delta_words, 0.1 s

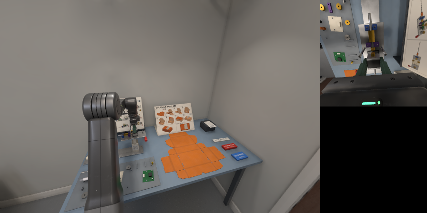R -197 498 687, 0 100 0, -25 0 97, 34. Camera 707, 0 40 92, 100 0 0

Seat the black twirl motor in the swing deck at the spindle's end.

R left 1 down 2 close 34
